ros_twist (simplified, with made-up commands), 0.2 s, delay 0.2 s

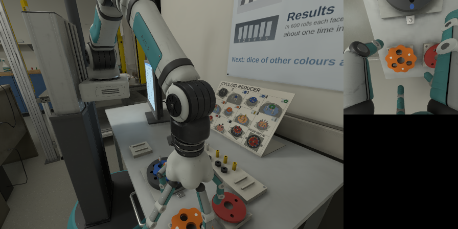R 266 -584 103, 0 0 -100, 67 -74 0, 123, tips 0 -70 147, 113 -37 129, 41 56 147, -41 56 147, -113 -37 129. Base. Camera 162 -835 436, 25 90 -37, 96 -28 -3

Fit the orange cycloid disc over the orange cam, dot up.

twist: {linear: {x: 0.003, y: -0.015, z: -0.050}, angular: {x: 0.00, y: 0.01, z: 0.05}}
gripper: {position: 0.123}
thumb: {thumb_x: 0.000, thumb_y: 0.000, thumb_z: 0.000}
index: {index_x: 0.000, index_y: 0.000, index_z: 0.000}
middle: {middle_x: 0.000, middle_y: 0.000, middle_z: 0.000}
ring: {ring_x: 0.000, ring_y: 0.000, ring_z: 0.000}
little: {little_x: 0.000, little_y: 0.000, little_z: 0.000}
cmd_vel: {linear: {x: 0.000, y: 0.000}, angular: {z: 0.00}}
